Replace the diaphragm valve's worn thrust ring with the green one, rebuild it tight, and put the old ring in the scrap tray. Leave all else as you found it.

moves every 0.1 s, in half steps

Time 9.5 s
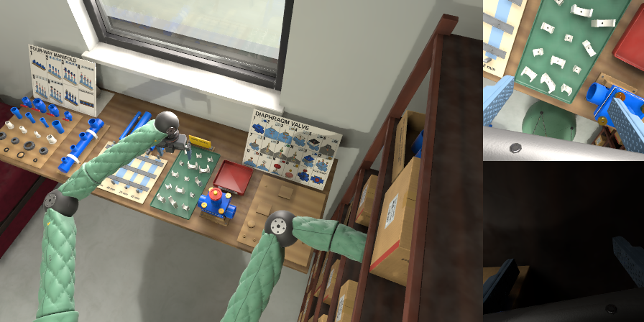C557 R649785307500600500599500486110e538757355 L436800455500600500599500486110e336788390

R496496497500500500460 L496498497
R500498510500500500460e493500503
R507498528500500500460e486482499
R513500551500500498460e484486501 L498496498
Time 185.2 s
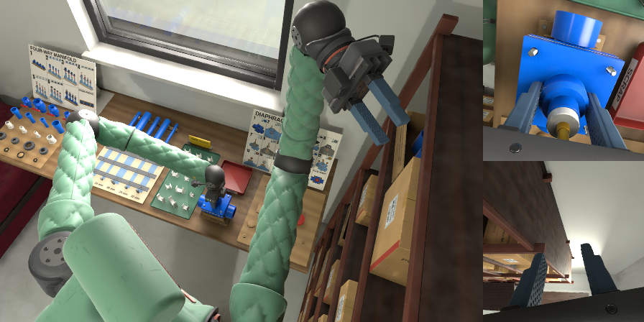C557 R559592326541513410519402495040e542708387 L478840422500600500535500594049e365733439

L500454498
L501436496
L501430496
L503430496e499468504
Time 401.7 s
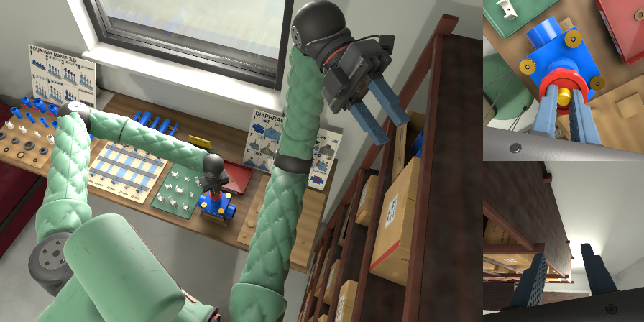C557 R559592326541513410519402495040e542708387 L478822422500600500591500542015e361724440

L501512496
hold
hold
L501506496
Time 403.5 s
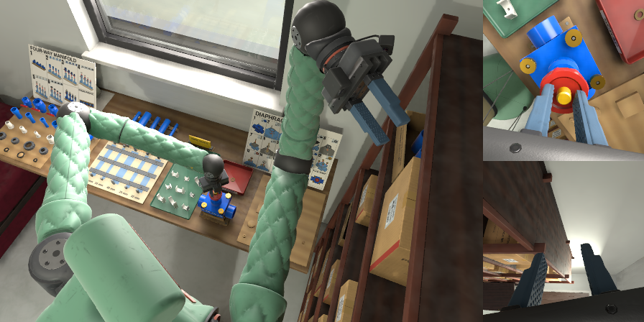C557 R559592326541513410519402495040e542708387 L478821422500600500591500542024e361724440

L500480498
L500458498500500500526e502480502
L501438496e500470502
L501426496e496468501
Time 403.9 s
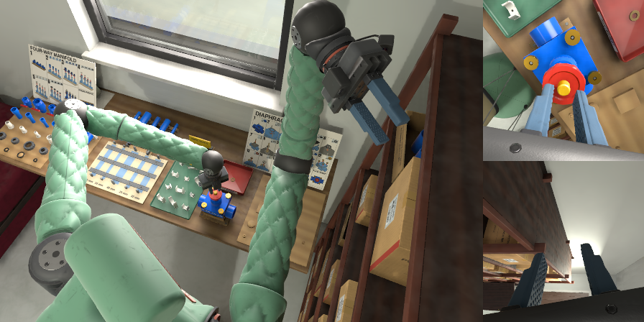C557 R559592327541513410519402495040e542708387 L478814422500600500591500542027e360720440

L501418496e494464501
L503414496e496460501
L502426498
L501448496
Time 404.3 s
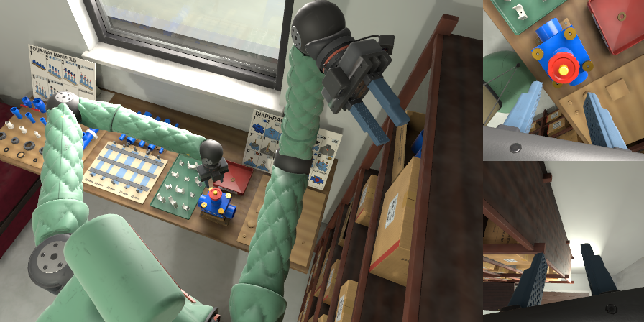C557 R559592326541513410519402495040e542708387 L478798422500600500591500542050e358711440

L500472498
L500490498
hold
hold
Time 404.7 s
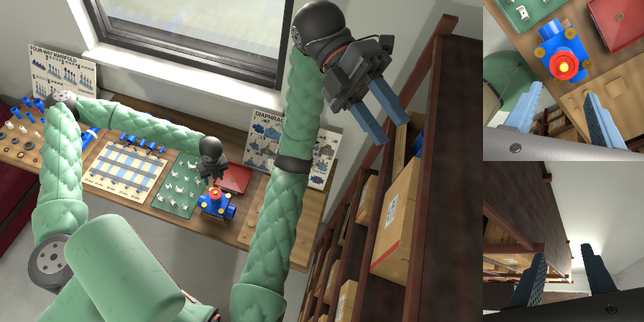C557 R559592326541513410519402495040e542708387 L478794422500600500591500542050e357710439

hold
hold
hold
hold
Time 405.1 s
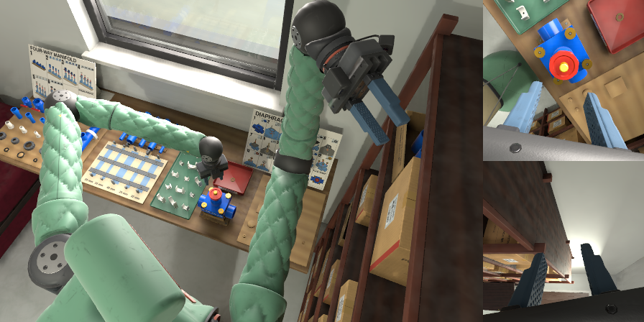C557 R559592326541513410519402495040e542708387 L478794422500600500591500542050e357710439

hold
hold
hold
hold
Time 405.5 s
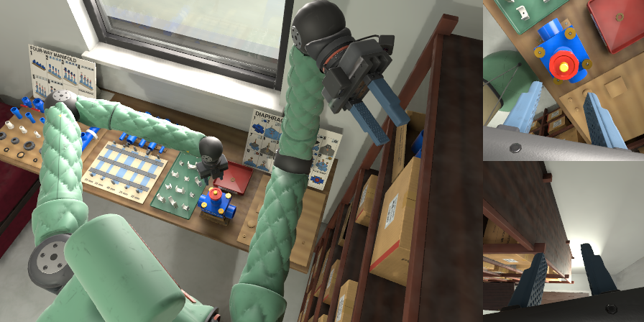C557 R559592326541513410519402495040e542708387 L478794422500600500591500542050e357710439

done
